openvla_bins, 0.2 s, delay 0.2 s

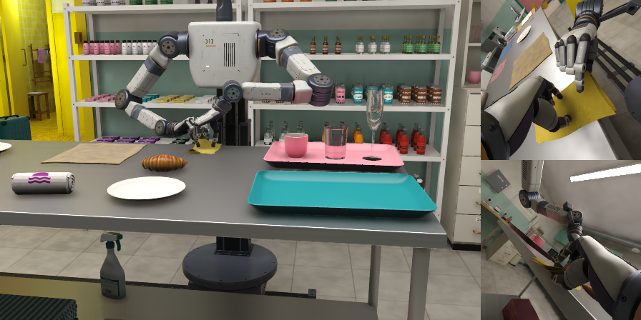R -136 -85 1875, 59 64 -50, 43 -77 -47, 18, tips 15 23 125, 15 67 125, 7 44 74, -10 41 66, -21 39 59. L -129 -60 1810, 1 97 23, 100 1 -8, 25, tips 15 -19 124, 15 -74 125, 6 -43 74, -10 -40 66, -22 -39 60. Base. Camera 1288, -1 -97 -24

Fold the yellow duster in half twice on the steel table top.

127 128 128 132 130 126 17 128 130 128 129 125 128 128 128 128 128 128 128 128 128 128 128 128 128 128 128 128 67 127 127 129 128 128 128 128 128 128 128 128 128 128 128 128 128 128 128
